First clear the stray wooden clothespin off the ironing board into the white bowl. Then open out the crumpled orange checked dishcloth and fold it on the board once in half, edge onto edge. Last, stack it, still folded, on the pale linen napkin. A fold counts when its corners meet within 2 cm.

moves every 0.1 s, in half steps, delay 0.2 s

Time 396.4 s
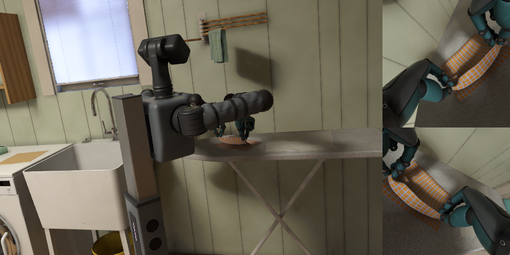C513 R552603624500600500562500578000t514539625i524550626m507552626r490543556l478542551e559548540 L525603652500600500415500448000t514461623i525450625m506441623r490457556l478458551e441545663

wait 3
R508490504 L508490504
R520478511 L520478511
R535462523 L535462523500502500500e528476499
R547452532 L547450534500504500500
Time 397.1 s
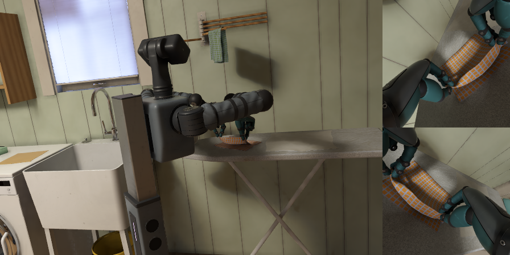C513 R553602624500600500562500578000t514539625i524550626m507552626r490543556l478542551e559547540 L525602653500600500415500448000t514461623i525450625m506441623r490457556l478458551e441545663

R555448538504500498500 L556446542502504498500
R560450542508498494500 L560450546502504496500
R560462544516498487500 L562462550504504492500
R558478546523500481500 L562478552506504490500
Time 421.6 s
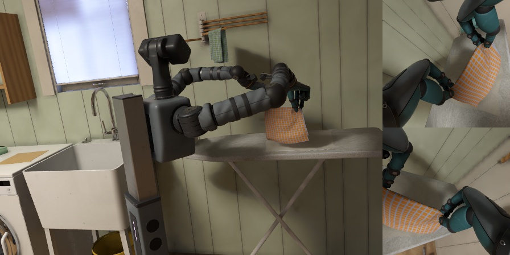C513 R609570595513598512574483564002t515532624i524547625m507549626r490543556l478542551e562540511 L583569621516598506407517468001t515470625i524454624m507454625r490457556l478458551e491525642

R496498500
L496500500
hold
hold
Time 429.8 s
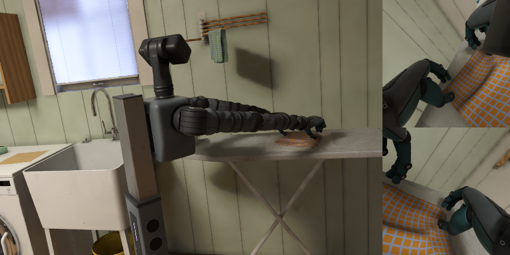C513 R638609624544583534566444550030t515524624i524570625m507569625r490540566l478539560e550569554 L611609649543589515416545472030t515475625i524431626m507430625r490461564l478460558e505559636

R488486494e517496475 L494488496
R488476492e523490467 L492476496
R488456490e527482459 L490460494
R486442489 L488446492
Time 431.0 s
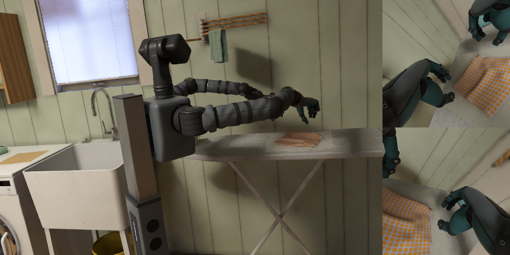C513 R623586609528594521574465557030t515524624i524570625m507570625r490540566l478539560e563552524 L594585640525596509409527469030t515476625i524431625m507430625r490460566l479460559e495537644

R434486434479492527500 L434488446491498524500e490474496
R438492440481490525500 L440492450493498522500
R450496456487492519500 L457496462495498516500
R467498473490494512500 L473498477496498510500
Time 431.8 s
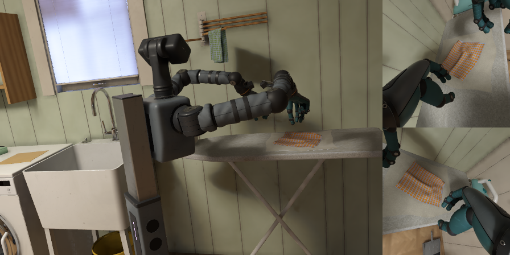C513 R603581588500600501575499567030t515524624i524570625m507570625r490540566l478539560e562543508 L573581624501600501406501466030t515476625i524431625m507430625r490460566l479460559e488526645

hold
hold
L500500502
hold
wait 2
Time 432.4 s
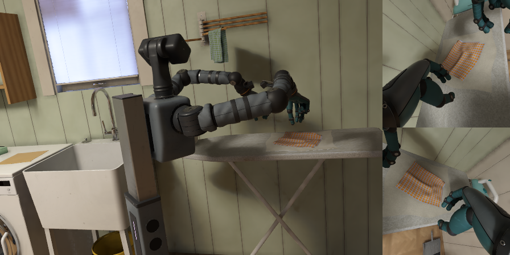C513 R603581588500600500575500567030t515524624i524570625m507570625r490540566l478539560e562543508 L573581624500600501406501466030t515476625i524431625m507430625r490460566l479460559e488526645

R500506510 L494500498
R507516522 L488498498
R513532538502502498500 L482498501
R520542551504502496500 L476498501
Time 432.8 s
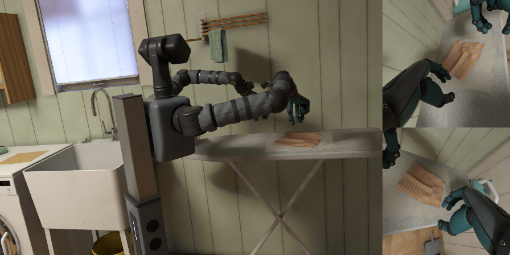C513 R604583589500600501574500567030t515524624i524570625m507570625r490540566l478539560e562543509 L573581624500600501406501466030t515476625i524431625m507430625r490460566l479460559e488526645

R524548559504502494500 L472498501
R526548561504502494500 L472496501
R524548561504502494500 L472496499
R524550559504502494500 L472496497
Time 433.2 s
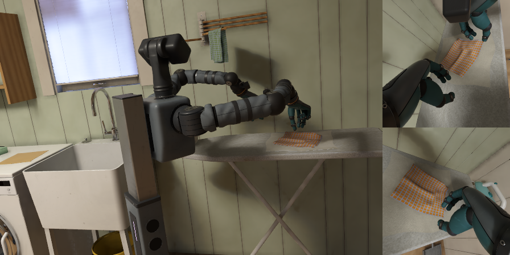C513 R609592601502600503575496566030t515524624i524570625m507570625r490540566l478539560e563547519 L568581624501600501406501466030t515476625i524431625m507430625r490460566l479460559e485526647

R524548559504502494500 L474496499
R524544555504502494500 L476498499e486494505
R515532539504502496500 L480498499
R509520524504502496500 L486498499
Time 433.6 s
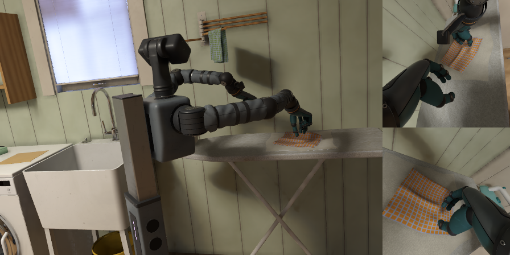C513 R615603615506600505576493565030t515524624i524570625m507570625r490540566l478539560e560554536 L563580624501600501406501466030t515476625i524431625m507430625r490460566l479460559e481525649

R504514510502502498500
R500512502500500500500
R500516498498500502500
R500518498
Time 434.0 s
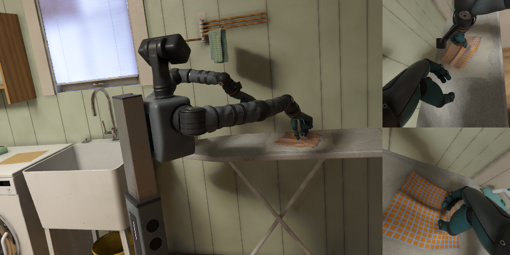C513 R618608620507600506577491564030t515524624i524570625m507570625r490540566l478539560e556558547 L561580624501600501406501466030t515476625i524431625m507430625r490460566l479460559e479524650

R498512498
R496510494500500500500t500503500i500497500m500497500
R492510494t500505500i500495500m500495500
R494504496502500498500i500495500
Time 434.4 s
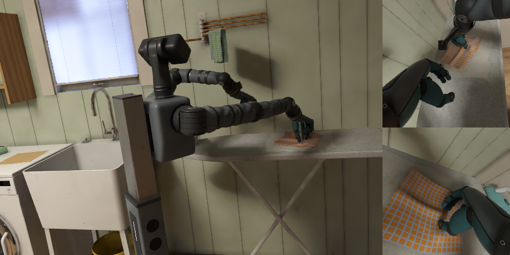C513 R619612621506600505577492564030t515524624i524570625m507569625r490540566l478539560e551560555 L561580624501600501406501466030t515476625i524431625m507430625r490460566l479460559e479524650

R498502498504500496500t500504500i500495500m500495500
R500502498504500494500t500504500i500495500m500495500e510512490
R500504498t500504500i500495500m500495500e511510484
R500504496504500496500t500505500i500495500m500495500e509508486 Le504504500
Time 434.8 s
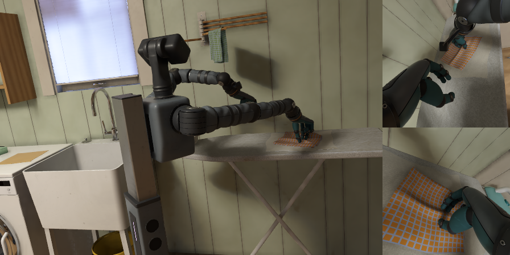C513 R620612622508600506576490564022t515527624i524563625m507563625r490540566l478539560e549560557 L561580624501600501406501466030t515476625i524431625m507430625r490460566l479460559e479524650

R500504496504500496500t500501500i500495500m500495500
R500506498504500496500i500494500m500495500
R496504496502500496500i500494500m500495500
R496504494i499494500m500495500
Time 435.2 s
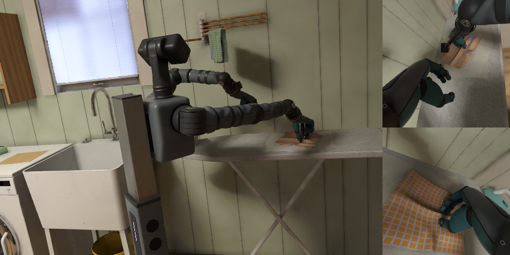C513 R621612622510599509576486563014t515528625i524557626m507557625r490540566l478539560e551561554 L561580624501600501406501466030t515476625i524431625m507430625r490460566l479460559e479524650

Ri499494499m500494500
R496502496i500494499m499494500 L498498498
Rt500504499i500498499m499499499
R496500494t501510498i499497499m499498498r500500499l501500499
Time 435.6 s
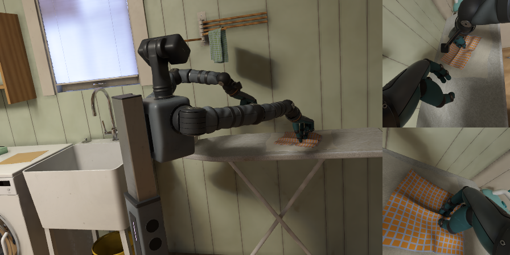C513 R621612622512599509576485563008t515527625i524549625m507551626r490540566l478539560e552561553 L561580624501600501406501466030t515476625i524431625m507430625r490460566l479460559e479524650

R496498492t502515496i498496498m500495497r500500497l501500497
R496494492t502515496i499496498m500494497
Rr500500497l501500497
Rr500500497l501501497
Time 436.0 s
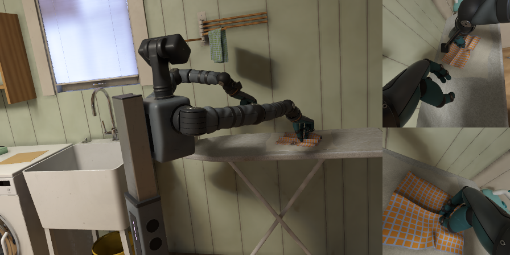C513 R621612622512599509576485563000t515533624i523546624m506548624r490540564l479539558e552561553 L561580624500600501406501466030t515476625i524431625m507430625r490460566l479460559e479524650

R492496496r500500497
Rt501512497i498495498r500500497l500500498
Rr500500497l500500498
Rm499495498l500500498
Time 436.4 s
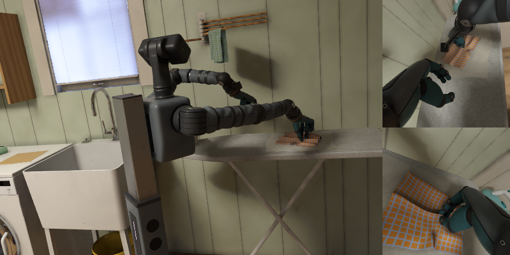C513 R621612623512599509576485563000t515533624i524547624m507548624r491540561l480540554e553561552 L561580624501600501406501466030t515476625i524431625m507430625r490460566l479460559e479524650

Rr499501498l500501498
L500500496
Rt501512496l500501499
Rr500501499l500501499
hold
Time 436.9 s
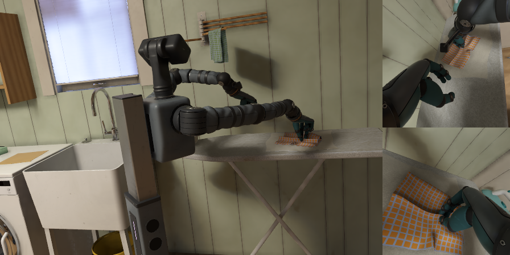C513 R621612623512599509576485563000t515534624i524547625m506548625r490540557l479540552e552561552 L561580624501600501406501466030t515476625i524431625m507430625r490460566l479460559e479524650

Rr500502499l500501499
hold
Rt501509497i499499499m500499498r500500501l500500501
R494500494t500499499i501510501m500510500r500500504l501498505
R494502496t500492501i501518502m500518501r500498508l501497506
Rt500489501i502522502m500520501r500499505l501498506
R496500496i499514500m500513501
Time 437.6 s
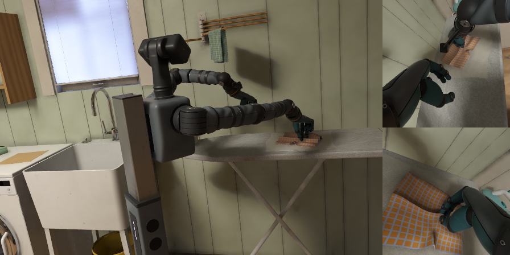C513 R621612623512599509576485563003t515534623i524552625m507554624r490542559l479540554e552561553 L561580624501600501406501466030t515476625i524431625m507430625r490460566l479460559e479524650

Rm500505500r500500502l500500503
R494494494t500497500
R494486490r500500502e513496480
R497476482500500498500r500500502e529496461
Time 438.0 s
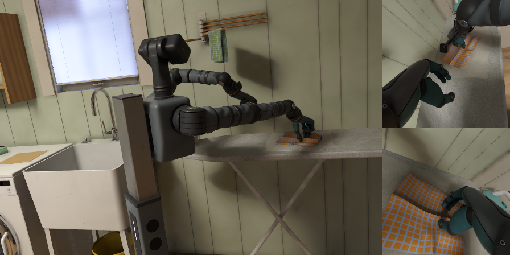C513 R622612623512599509576485563030t515525624i524570626m507570625r490540564l479539559e549561557 L561580624501600501406501466030t515476625i524431625m507430625r490460566l479460559e479524650

R505470470496500494500e527494461
R517474461492496488500t500501500e519490473
R526486455487494482500
R525492461489496484500
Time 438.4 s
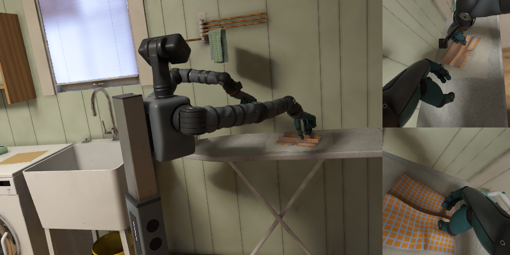C513 R624607620515599507575484564032t515523624i524570626m507570625r490540566l479539560e554560550 L561580624501600501406501466030t515476625i524431625m507430625r490460566l479460559e479524650

R515496471492498488500
R505498482
hold
hold
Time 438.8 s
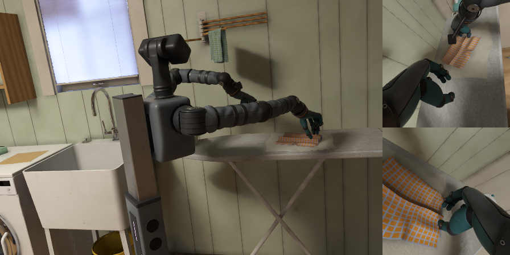C513 R630606613525597500572482567031t515524624i524570626m507570625r490540566l479539560e557558545 L561580624501600501406501466030t515476625i524431625m507430625r490460566l479460559e479524650

R494498496
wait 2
R494504496
R496510496
R498512496
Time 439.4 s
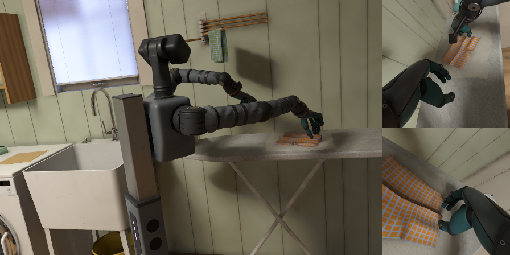C513 R630606612525597500571482567031t515524624i524570626m507570625r490540566l479539560e557558545 L561580624501600501406501466030t515476625i524431625m507430625r490460566l479460559e479524650

R496514496498498500500
R492520498e487504524
R494516498500500500500e485498527
R500506494e487500522
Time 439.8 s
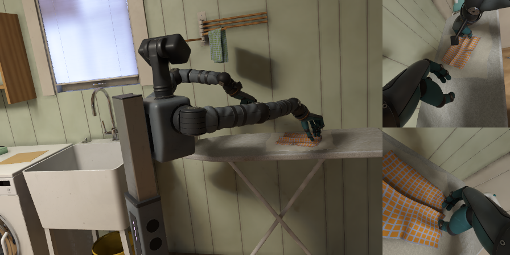C513 R630610613524597499571483568031t515524624i524570626m507570625r490540566l479539560e556560547 L561580624501600501406501466030t515476625i524431625m507430625r490460566l479460559e479524650

R496504492t500503500i500496500m500497500e494506510
R494502494502500498500t500504500i500495500m500495500
Rt500504500i500495500m500495500
R494502494t500504500i500494500m500495500
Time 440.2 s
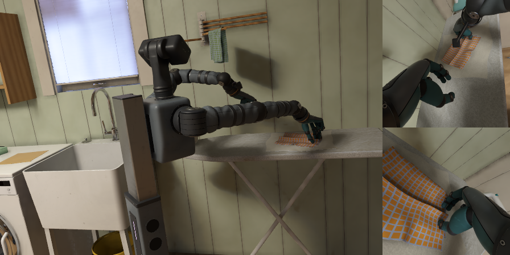C513 R631612613525597500571482568028t515525624i524568626m507568625r490540566l479539560e554559551 L561580624501600501406501466030t515476625i524431625m507430625r490460566l479460559e479524650

R494500496502500498500i500494500m500495500
R494500496t500504500i500494500m500495500
R496500496t500504500i500494500m500495500
R494500498502500498500t500504500i500494500m500495500
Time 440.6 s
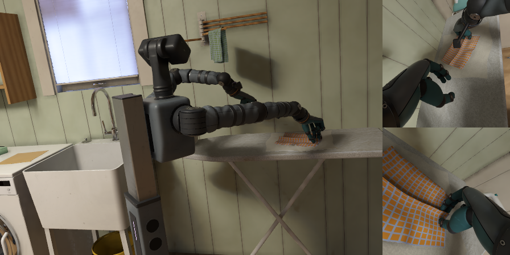C513 R632612613526597500571480568017t515529624i524560626m507562625r490540566l479539560e554560550 L561580624501600501406501466030t515476625i524431625m507430625r490460566l479460559e479524650

R494500496t500504500i500494500m500495500
R496498494t501504500i500494500m500495500
Rt500505500i500493499m500495500
R492496494t500505500i500494498m500494500
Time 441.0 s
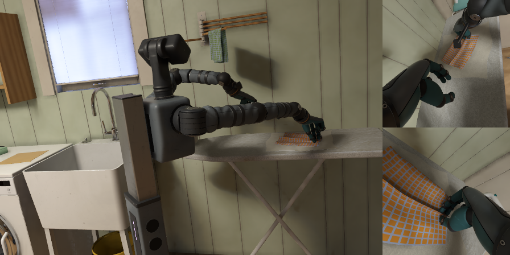C513 R632612613527596501571479568006t515534624i524554626m507555625r490540566l479539560e554560551 L561580624501600501406501466030t515476625i524431625m507430625r490460566l479460559e479524650

R492494494502500500500t500505500m500494500
R498494494504500498500t501506500m500495499
R500496498506500494500t501507499
R500496502506500492500i499500500
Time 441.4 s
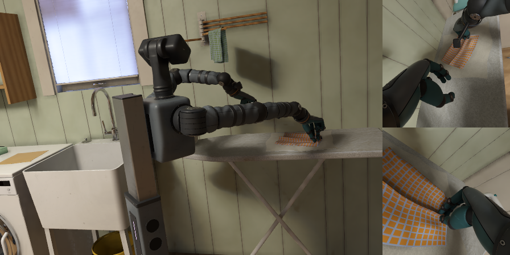C513 R632612613527596502571479567000t514536625i525549625m507550626r490540566l479539560e554560550 L561580624500600501406501466030t515476625i524431625m507430625r490460566l479460559e479524650

R502494500508500492500t501510497i498497499m499494497r500500499l500500499
R500494500508500494500t502515495i498495498m498491496r500500497l501500497
R500494498506500494500t502517494i498493498m498490495
Rr500500497l501501497
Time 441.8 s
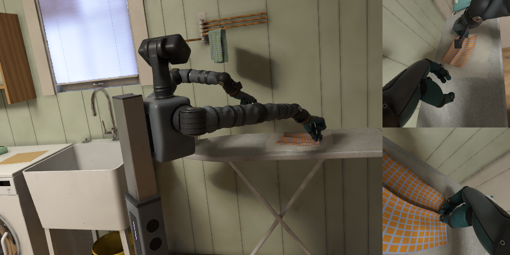C513 R634611615532594507569472566000t514537625i524549625m507550627r490540566l479539559e554561550 L561580624501600501406501466030t515476625i524431625m507430625r490460566l479460559e479524650

Rr500500497l501500497
Rr500500497
Rt502517494r500500497l500500498
Rr500500497l500500498
Rl500501498
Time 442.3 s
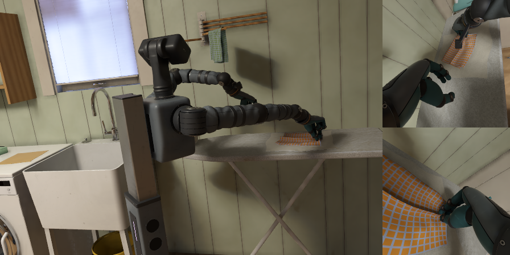C513 R635611615534594508569469566000t514538625i524549625m506549626r490540561l480539555e554561550 L561580624501600501406501466030t515476625i524431625m507430625r490460566l479460559e479524650

R490498496r500501498l500501498
R488498498
R484498501r499501498l500501499
R482498503
R484498503r499501499l500501499
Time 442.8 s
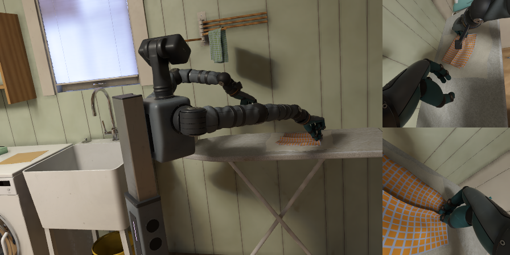C513 R635611616534594508569469566000t514538625i524549625m506549626r491541558l479540552e554561549 L561580624501600501406501466030t515476625i524431625m507430625r490460566l479460559e479524650

R484500503r500502499
R486500499
R490498496
hold
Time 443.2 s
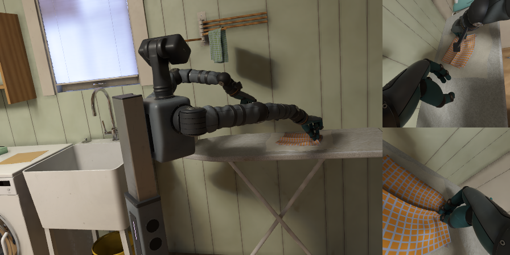C513 R633611617534594508569469566000t514538625i524549625m506549626r490542556l478541551e555560549 L561580624501600501406501466030t515476625i524431625m507430625r490460566l479460559e479524650

hold
hold
R492498494
hold
R494500494
